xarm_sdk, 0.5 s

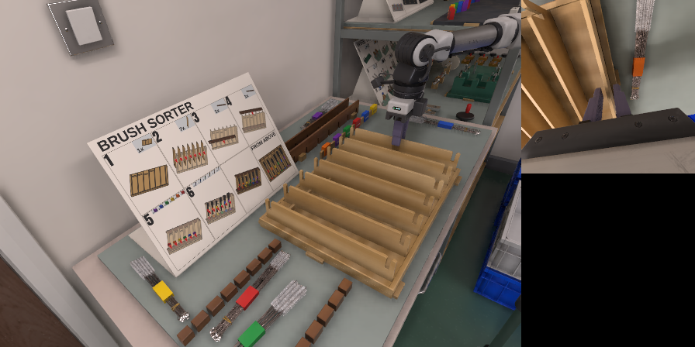R 527 -65 889, 0 0 -100, 0 -100 0, 20. Base. Camera 312 673 1308, 58 -57 -58, -75 -65 -10
arm.set_servo_cartesian([527.4, -65.3, 888.6, 179.9, -0.2, 0.1])
arm.set_gripper_position(155)
base.move(0.0, 0.0, 0.0)

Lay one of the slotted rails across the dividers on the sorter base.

arm.set_servo_cartesian([563.8, -66.0, 940.0, 179.9, -0.3, -8.7])
